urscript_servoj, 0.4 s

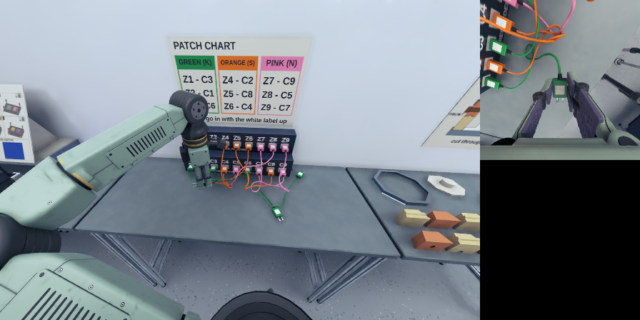R joints -96 105 72 112 68 101 31, 561 254 975, -1 0 -100, -78 -62 1, 24. Torso joints 619. Base. Camera 238 26 1360, 75 23 -62, 30 -95 0
servoj([-1.6813, 1.8385, 1.2526, 1.9578, 1.1929, 1.7583, 0.5444])
rq_move(204)
set_torso([0.619])
set_base([0.000, 0.000, 0.0000])

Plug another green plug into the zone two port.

servoj([-1.6038, 1.8561, 1.2664, 1.8088, 1.2177, 1.7858, 1.3277])
rq_move(255)
set_base([0.000, 0.000, -0.0001])
